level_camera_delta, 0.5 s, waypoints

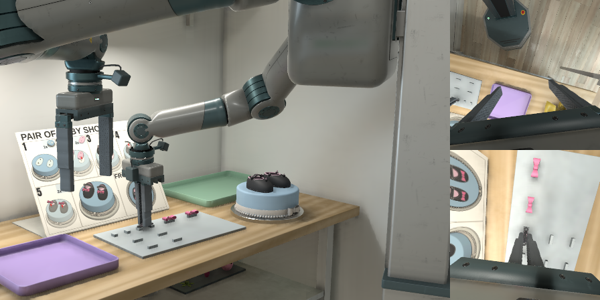R -210 518 1656, 3 100 4, 69 1 -72, 10. L -260 284 1181, 0 100 0, -33 0 -94, 128. Base. Camera 549, 0 19 98, 100 -2 0

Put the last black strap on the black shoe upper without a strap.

R501471500500500500497 L500500500 B500500500
